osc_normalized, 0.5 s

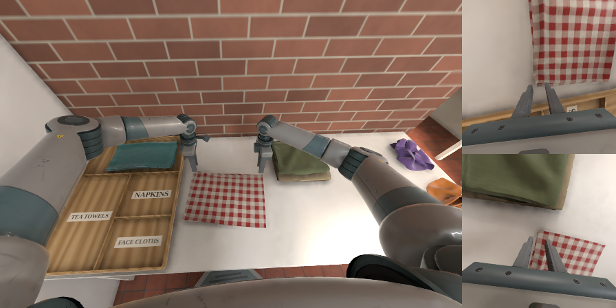R 600 -215 870, -12 0 -99, -99 7 12, 32. L 646 121 869, -12 1 -99, -99 7 12, 32. Base. Head -7 51. Camera 132 -9 1580, 63 -7 -78, -11 -99 0

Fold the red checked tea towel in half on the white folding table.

[-0.003, 0.006, 0.001, 0.000, 0.000, 0.000, 0.50, 0.004, 0.000, 0.001, 0.000, 0.000, 0.000, 0.50, 0.000, 0.000, 0.000, 0.000, 0.000]
